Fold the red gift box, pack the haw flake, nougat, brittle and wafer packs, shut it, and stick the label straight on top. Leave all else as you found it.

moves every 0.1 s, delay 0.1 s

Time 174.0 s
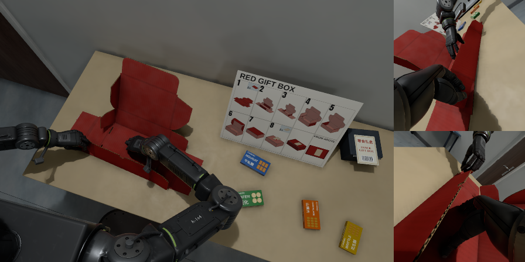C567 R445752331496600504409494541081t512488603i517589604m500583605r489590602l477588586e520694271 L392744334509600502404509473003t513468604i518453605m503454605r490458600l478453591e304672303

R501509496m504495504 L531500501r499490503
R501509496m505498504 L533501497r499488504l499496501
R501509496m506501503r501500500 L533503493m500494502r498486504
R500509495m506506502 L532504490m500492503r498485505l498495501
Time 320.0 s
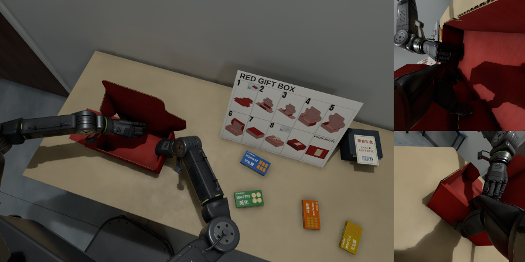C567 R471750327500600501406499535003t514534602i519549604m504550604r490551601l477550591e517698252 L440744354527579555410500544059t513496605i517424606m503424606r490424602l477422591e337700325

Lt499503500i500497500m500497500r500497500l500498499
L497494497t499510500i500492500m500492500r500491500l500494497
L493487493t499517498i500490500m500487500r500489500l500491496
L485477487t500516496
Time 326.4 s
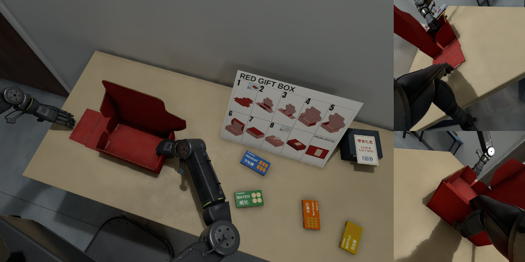C567 R471750327492600504407492535003t514534602i519549605m504550604r490551601l477551592e517700250 L355755364495600501402495518081t513531589i517390589m503389591r489389588l474395569e307682308

R502508498500500502500
R503508497501500505500 L501500500
R503509497502500507500
R503509498503501508500
R503509498503501508500 L501500499
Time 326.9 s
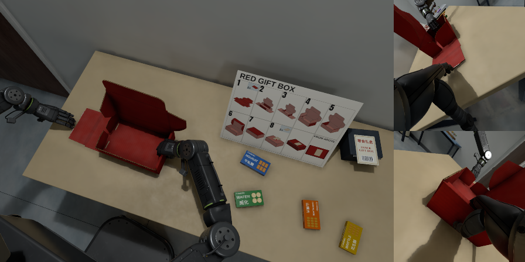C567 R472750327486599506407485534003t514534602i519550605m504550604r490551601l477552592e517702248 L355755364495600501402495518081t513531589i517390589m503389591r489389588l474395569e308682308

R502509498503501509500
R502509498503501509500
R502509498502501508500 L500501500
R501508498502501506500
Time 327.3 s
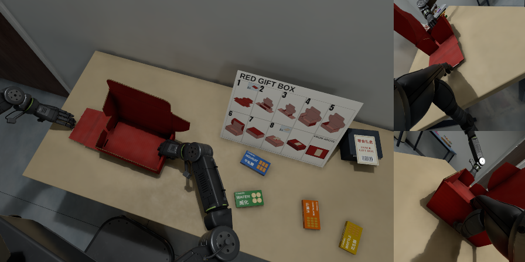C567 R472751327476597510409475533003t514534601i519550605m504550604r490551601l477552592e517706246 L355755364495600501402495518081t513531589i517390589m503389591r489389588l474395569e308682308

hold
hold
hold
hold
hold
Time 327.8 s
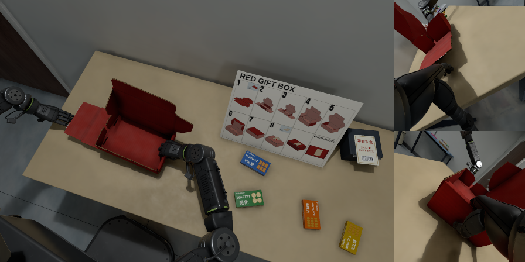C567 R472751327474596511410472533003t514534601i519550605m504550604r490551601l477552592e517706245 L355755364495600501402495518081t513531589i517390589m503389591r489389588l474395569e308682308

L500500499
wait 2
L506498497
L511495495
L516492494
R500508499499500500500 L518490493500500499500
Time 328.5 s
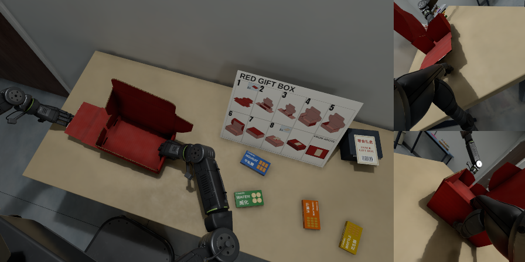C567 R472751327474596511410472533003t514534601i519550605m504550604r490551601l477552592e517706245 L357755363495600501402494518081t513531589i517390589m503389591r489389588l474395569e307681308

R499508499498500498500 L518489493
R499508499497501495500 L516489493500500498500
R498507499496501491500 L511489496500500498500
R498507499494501487500 L507491497499500498500
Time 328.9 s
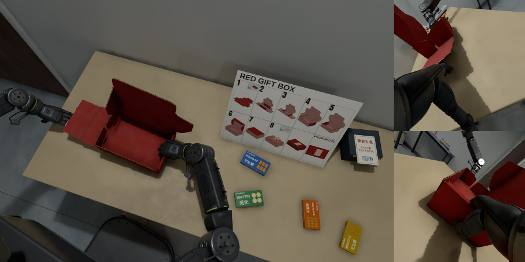C567 R472751327477597509409475534003t514534601i519550605m504550604r490551601l477551592e517705246 L362751361496600501402496518081t513531589i517390589m503390591r489389588l474395569e307680308

R497507500494500485500 L504491498
R498507500493500485500 L503491499
R498507499494500485500e497485515 L503491499500500499500
R498507499494500485500 L503490499500500498500
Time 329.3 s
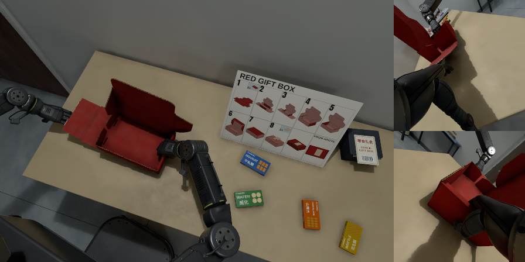C567 R472751327493600503407492535003t514534602i519550605m504550604r490551601l477550591e517700251 L364748360497600500402497518081t513531589i517390589m503390591r489389588l474395569e307680308

R498507499494500486500 L503490498
R498507499495500488500 L504490498m500499501
R499507499496500490500 L504491498
R500507498497500492500 L504493498500500499500m500499500
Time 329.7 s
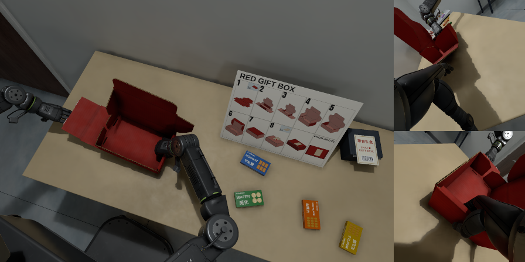C567 R471751327508600497407508535004t514532602i519549604m504549604r490550601l477549591e516696255 L365745360499600500402499518081t513531589i517390589m503389591r489389588l474395569e306678307

Rt503528484i498486494m500493498r500500501 L502495499
R501507498
R501507498499500498500
Rt504528485r500498500
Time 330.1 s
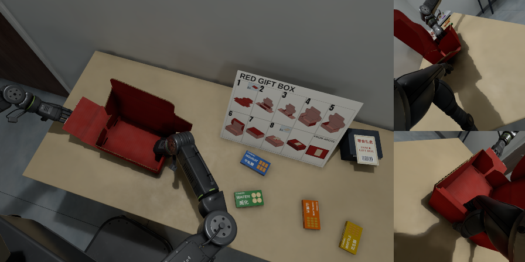C567 R471751327512599496407513535004t513532602i518549604m503550604r490550602l477549591e515695256 L365744360500600500402500518081t513531589i517390589m503389592r489389588l474395569e306678307

Lm500499499
hold
Rt504529484r500497499 Lm500499498
hold
hold
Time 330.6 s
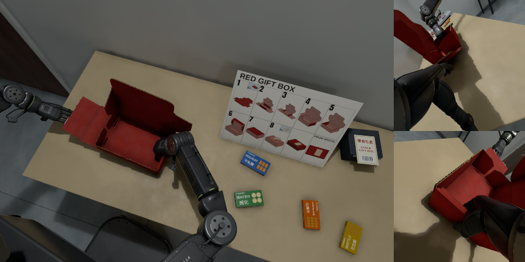C567 R471751327513599496407513534004t513532603i518549604m503549604r489549602l477549591e515695256 L365744360500600500402500518081t513531589i517390589m503389591r489389588l474395569e306678307

L504499498
L507498497
L511497496
L514496494
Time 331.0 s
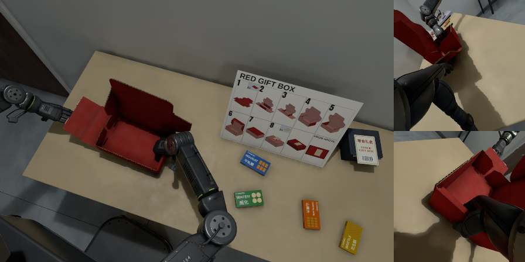C567 R471751327513599496407514534004t513532603i518549604m503549604r489549602l477549591e515695256 L366743359500600500402500518081t513531589i517390589m503389590r489389588l474395569e306678307

L516495494m501500500
L517494493
Ri499487495m501494498 L517493493
L516492493
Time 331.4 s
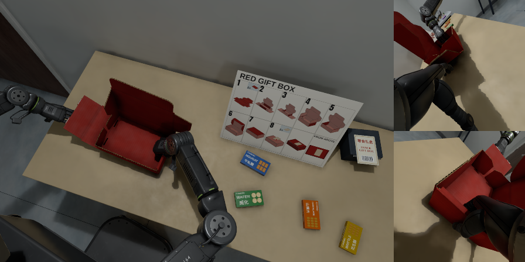C567 R471751327513599496407514534004t513532603i518549604m503549604r489549602l477549591e515695256 L372742357500600500402500518081t513531589i517390589m504389590r489389588l474395569e307679308

L516491494
L515490494500500499500
L515490494
L515489494499500498500m499500500
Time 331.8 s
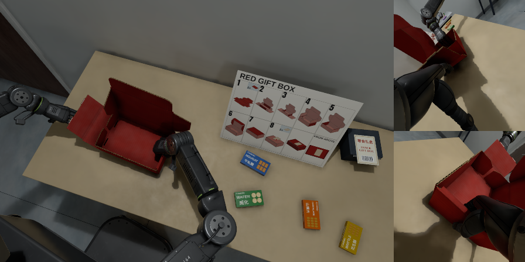C567 R471751327513599496407514534004t513532602i517549604m504549604r489549602l477549591e515695256 L376739355500600500402500518081t513531589i517390589m504389591r489389588l474395569e307679308

L515489494499500498500
L514489494499500497500
L513489495499501497500
L513488495499501496500m500499500
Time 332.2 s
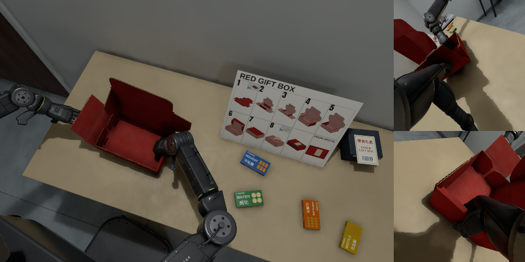C567 R471751327513599496407514534004t513532602i517549604m504550604r489549602l477549591e515695256 L381735354503600499402503518081t513531589i517390589m503390591r489389588l474395569e307679309

L512488496499500496500m500498499
L511489496
L508492497500500498500
L506494498500500498500m500497498
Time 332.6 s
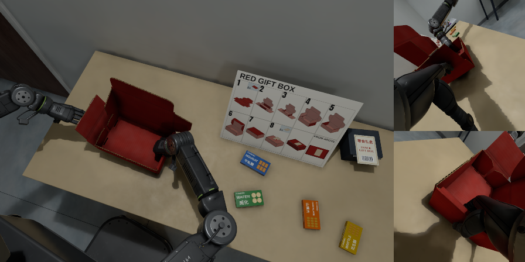C567 R471751327513599496407514534004t513532602i517549604m504550604r489549602l477549591e515695256 L385732352507600498402507518081t513531589i517390589m503390592r489389588l474395569e308679309

hold
L502498499
hold
Lm501498499
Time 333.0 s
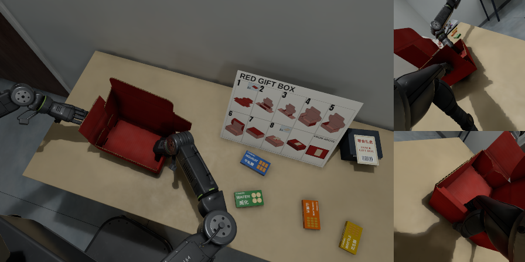C567 R471751327513599496407514534004t513532602i517549604m504550604r489549602l477549591e515695256 L386731352508600498402508518081t513531589i517390589m503389591r489389588l474395569e308679309

hold
Rt504529483i500488496r500497499
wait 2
R502507498498501497500
R501507498498501496500
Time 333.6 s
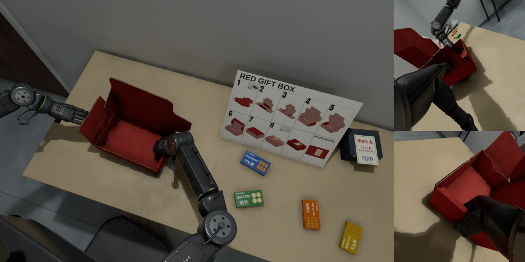C567 R471751327514599495407514535004t513533602i519549604m504550604r489549602l477549591e515695256 L386731352508600498402508518081t513531589i517390589m503389591r489389588l474395569e308679309

R501507498497500494500
R501507498497500494500
R501507498497500493500
R502507498498500494500 Lm500499499
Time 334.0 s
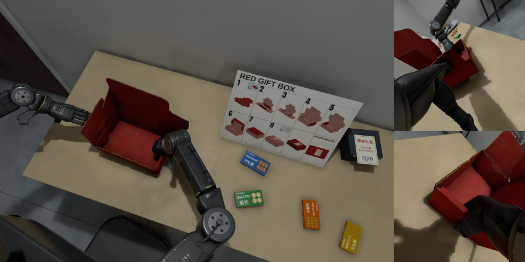C567 R471751327520598493408521534004t513533602i519550605m504550604r489549602l477549591e514693258 L386731352508600498402509518081t513531589i517390589m504389591r489389588l474395569e308679309

R502507498498500494500
R502507498497500494500t504529483m500494499r501496498
R502507498497500493500
R502507498497501493500
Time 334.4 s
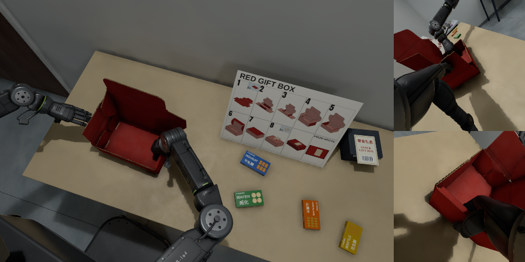C567 R471751328526596491410527534005t513533602i519550605m504550605r489549601l477549591e513692260 L386731352508600498402509518081t513531589i517390589m504389590r489389588l474395569e308679309

R502507498497501493500 Lm500499500
R502507498497500493500
R502507498497500494500m500492497r500497499
R501500499500500501500
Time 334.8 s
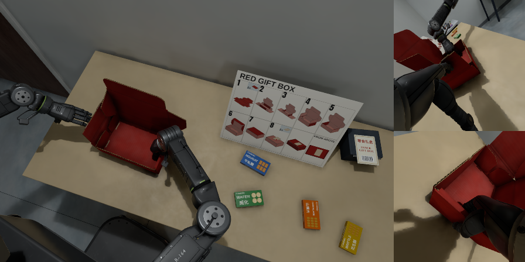C567 R471750328530595489411532533005t514533602i519551605m504551605r489550601l477549591e511691262 L386731352508600498402509518081t513531589i517390589m504389591r489389588l474395569e308679309

Lm500500499
hold
hold
hold
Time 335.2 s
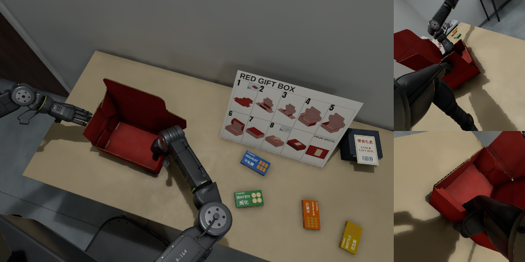C567 R471750328527596490410529533005t514533602i519551605m504551605r489550602l477549591e512692261 L386731352508600498402509518081t513531589i517390589m503390590r489389588l474395569e308679309

R500501499 Lm500499500
R500503499499500497500
R500505499499500496500
hold
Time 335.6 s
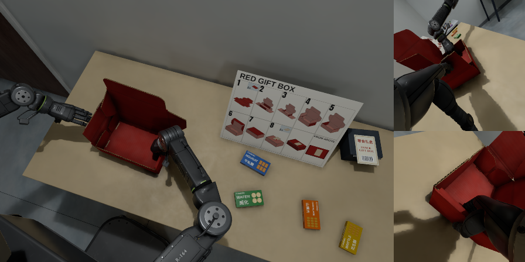C567 R471750328529595490411531533005t514533602i519550605m504551605r489550602l477549591e512691261 L386731352508600498402508518081t513531589i517390589m503389591r489389588l474395569e308679309

R500506499
hold
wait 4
L503499499t500497503i500504503m500504503r500504503l501503504
L506498498500501499500t500491508i500509508m500510508r500509508l502508509
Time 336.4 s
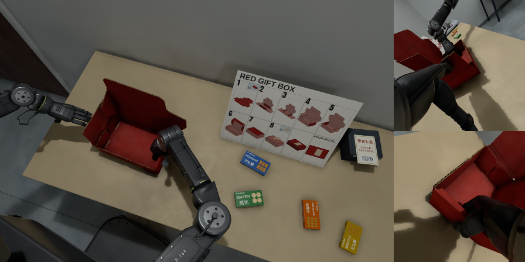C567 R471750328529595490411531533005t514533602i519550605m504551605r489550601l477549591e511692261 L386731352508600498402509518081t513531590i517391590m503390591r490390588l474395570e308679309

L510496497499501497500t500489509i500511509m500512509r500512509l502510510
L513494497499501496500t500491506i500511508m500512508r500512508l501511510
L514494497499501495500t500494503i500513508m500512507r500513508l501511508
L515494497499502495500t500496502i500512507m500512505r500512506l500510507
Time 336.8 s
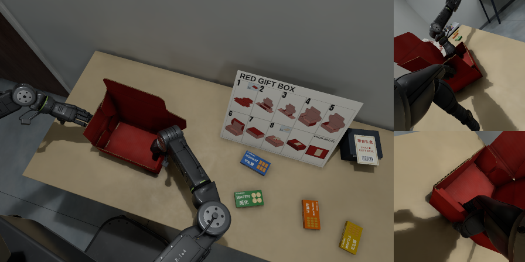C567 R471750328529595490411531533005t514533602i519550605m504551605r489550601l477549591e511692261 L390729351512599497403513519081t513520598i517404600m503405602r490404599l476408583e309680310

L515494496499502495500t500496502i500513505m500511503r500512503l500509506
L515494496499502496500t500495503i500513502m500510501r500512501l500507504
L515494496499501496500t500493504i500508501r500505500l501506503
L515494496499501495500t499493503i501501499m500505500r500505500l501502501
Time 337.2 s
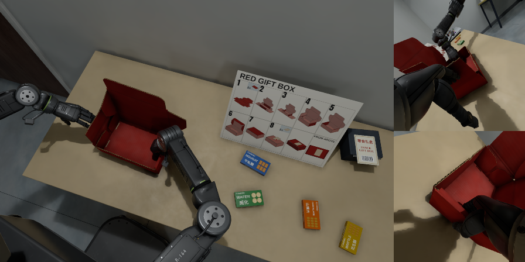C567 R471750328529595490411531533005t514533602i519550605m504551605r489550601l477549591e511692261 L395727350517598496404518521081t513514602i517421606m503420605r490418602l476418589e310681312

L514494497499501495500t500489503i501501499r500503500l500502501
L512495497499502496500t500489502
L510496498i500502500l500502501
L507497498500501498500t500498500i500501500
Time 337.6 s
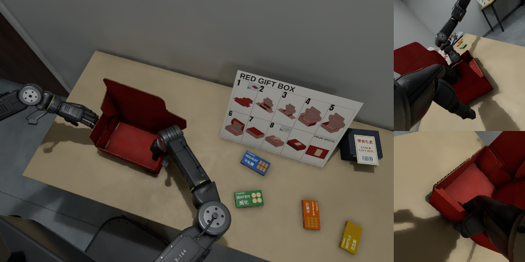C567 R471750328529595490411531533005t514533602i519550605m504551605r489550601l477549591e511692261 L400725349522597494405523522067t513502605i518422605m503423605r490421602l477420590e312683313

L505498499t500495501i500504501m500501500
Lt500498500i500501500m500498500
Li500499500m500496500
L501500499m500494500
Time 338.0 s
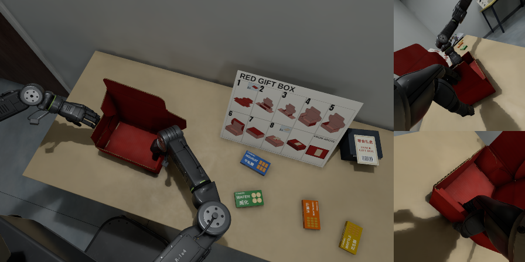C567 R471750328529595490411531533005t514533602i519550605m504551605r489550601l477549591e511692261 L401725349523597494405524522062t513499605i518423605m503426605r490421602l477420590e312683313

hold
Lm500493500
hold
Lm501493499
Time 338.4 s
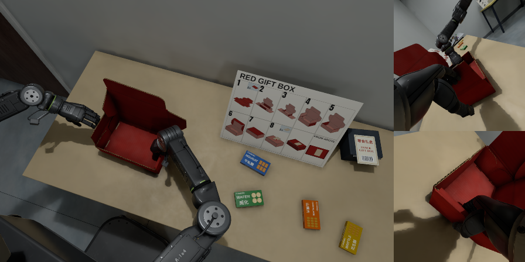C567 R471750328529595490411531533005t514533602i519550605m504551605r489550601l477549591e511692261 L401725349523597494405524522064t513499605i518422605m503424606r490421602l477420590e312683313

Lm501493499
Lm501493499
Lm501493499
Lm500493499
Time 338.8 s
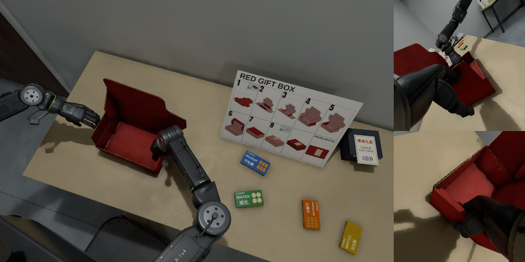C567 R471750328529595490411531533005t514533602i519550605m504551605r489550601l477549591e512692261 L401725349523597494405524522065t513499605i518422605m504423605r490421602l477420590e312683313

Ri499488496m500491496r501496498 Lm500493499
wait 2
L502499499m500493500
L504500498
Ri498488496r500497499 L506500498
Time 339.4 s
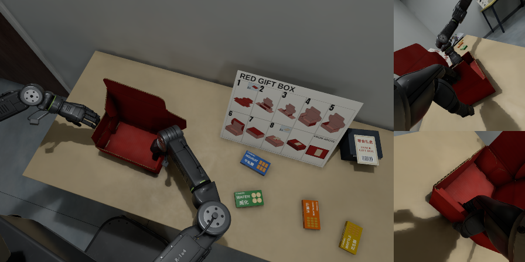C567 R471750328529595490411531533005t514533602i519550605m503551605r490550601l477549591e512692261 L401725349523597494405524522065t513499605i518422605m503422605r490421602l477420590e312683313

L508500497500501500500
L508500497
L509500497m500492499
L509501496500501500500
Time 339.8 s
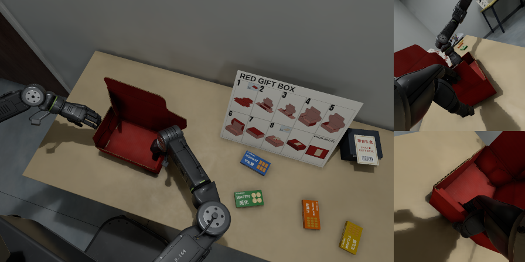C567 R471750328529595490411531533005t514533602i518550605m503551605r490550601l477549591e512692261 L402725348523597494406524523064t513499605i518422605m503423606r490421602l477420590e313684314

L509501496m500492499
L509501496
L509501497500501500500
L509501497
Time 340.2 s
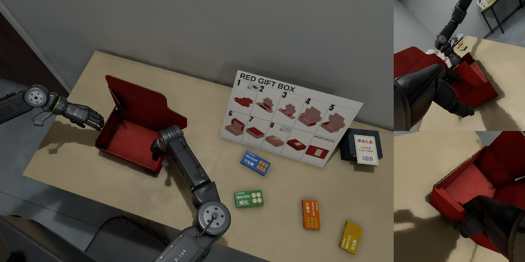C567 R471750328529595490411531533005t514533602i518550605m503551605r490550601l477549591e512692261 L405726348523597494406524523064t513499605i518425606m503422605r490421602l477420590e314685315

L509501496i500496500
L509501496500501500500i499495500
L509502496i499494499
L508502496m500495500
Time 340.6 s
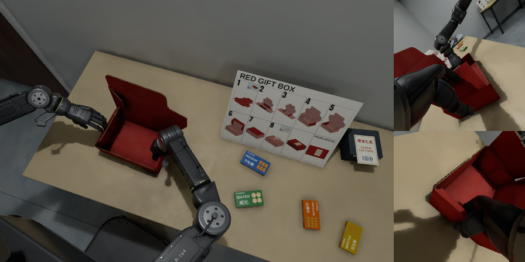C567 R471750328529595490411531533005t514533602i518550605m503551605r490550601l477549591e511692261 L407726347524597494406524524065t513499605i517425606m503420605r490421602l477420590e316686316

L508503497500501501500i500493498m500496500
L508503497
L508504496i501494499m500497501
L508504496500501500500m500498501
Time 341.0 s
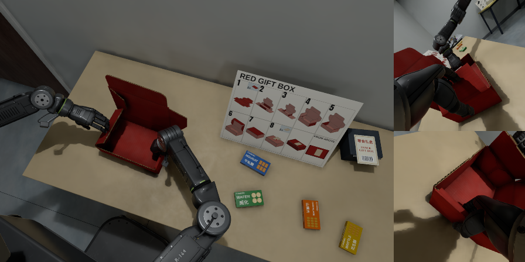C567 R471750328529595490411531533005t514533602i518550605m503551605r490550601l477549591e511692261 L410726346523597493406524525067t513499605i517422605m503419605r490421602l477420590e317687317

L507504497m500499501
L507505497i501498500m500499500
L506505498m500499500
L506506498500501500500i500500501m500500499
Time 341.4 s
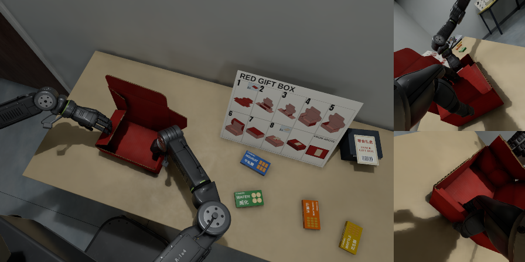C567 R471750328529595490411531533005t514533602i518550605m503551605r490550601l477549591e511692261 L412728345523597493406524526067t513499605i518419605m503420606r490421602l477420590e318688318

L505506498
L505507498m500501500
L505507498500501501500i500500499
L505507498i500500499m500502500
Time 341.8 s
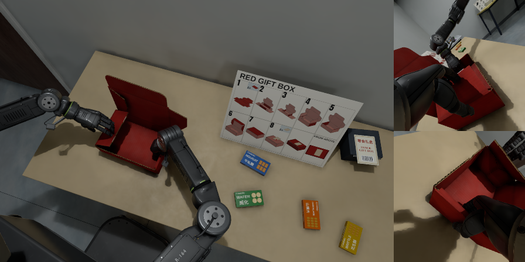C567 R471750328529595490411531533005t514533602i518550605m503551605r490550601l477549591e511692261 L413730345524597493407525527067t513499605i518420606m503420605r490421602l477420590e320689318

L504507498
L503507499501501500500i500501500
L503507499
L503507499
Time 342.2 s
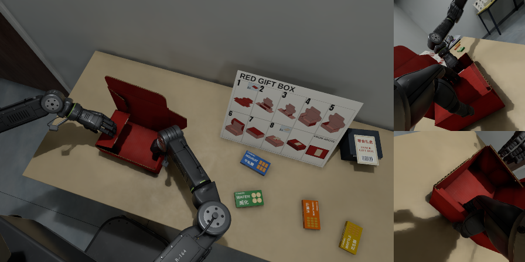C567 R471750328529595490411531533005t514533602i518550605m503551605r490550601l477549591e511692261 L415732344523597493407524528066t513499605i518421605m503421605r490421602l477420590e321691319

L503508499m500501501
L502507499500501501500
L502506499
L501504499
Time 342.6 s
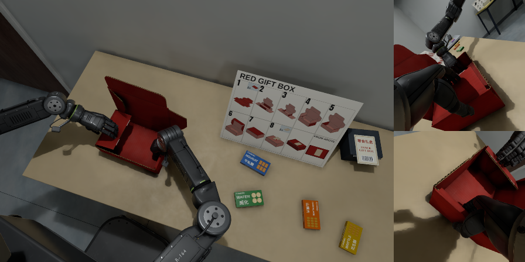C567 R471750328529595490411531533005t514533602i518550605m503551605r490550601l477549591e511692261 L415734344523597493407524529065t513499605i518421605m503422605r490421602l477420590e321692319

L501503499
L500502499500500500500m500499500
hold
hold
